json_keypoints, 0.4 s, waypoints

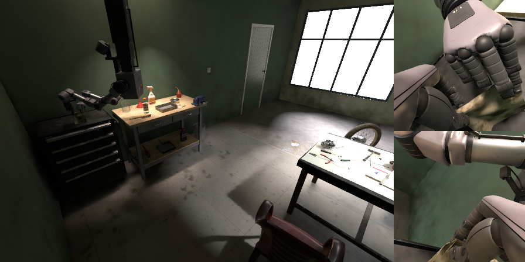R 544 52 331, -7 53 -84, -14 83 53, 2, tips 14 33 125, 21 50 125, 5 50 126, -12 42 59, -27 39 53. L 627 79 332, -6 15 -99, -39 91 16, 3, tips 15 -36 125, 21 -53 126, 5 -54 126, -12 -42 59, -27 -39 54. Base. Camera -586 1863 1037, -4 -88 -47, -100 5 0
{"right": {"points": [552.2, -11.4, 432.4, 545.5, 43.2, 325.3, 542.5, 61.3, 336.8], "thumb": [14.0, 33.2, 125.1], "index": [20.6, 49.6, 125.4], "middle": [5.0, 50.1, 126.4], "ring": [-11.6, 41.8, 58.8], "little": [-27.5, 39.2, 53.3]}, "left": {"points": [634.5, 60.5, 450.2, 622.8, 88.9, 333.7, 631.6, 68.4, 330.0], "thumb": [14.6, -36.2, 125.3], "index": [21.0, -53.4, 125.8], "middle": [5.0, -54.3, 125.9], "ring": [-11.6, -41.7, 59.1], "little": [-27.4, -38.9, 53.7]}, "base": [0.0, 0.0, 0.000]}

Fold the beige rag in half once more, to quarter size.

{"right": {"points": [545.1, -9.4, 426.5, 537.5, 59.8, 328.2, 536.0, 75.0, 341.1], "thumb": [16.0, 43.6, 122.3], "index": [20.6, 46.2, 124.2], "middle": [5.0, 45.0, 123.8], "ring": [-11.4, 41.0, 59.5], "little": [-27.1, 38.5, 54.0]}, "left": {"points": [629.7, 72.4, 452.4, 616.5, 103.0, 336.7, 624.2, 84.9, 332.8], "thumb": [15.5, -47.0, 122.4], "index": [21.0, -49.5, 124.3], "middle": [5.0, -50.2, 124.2], "ring": [-11.4, -40.9, 59.8], "little": [-27.1, -38.7, 54.1]}, "base": [-0.2, -0.5, 0.000]}
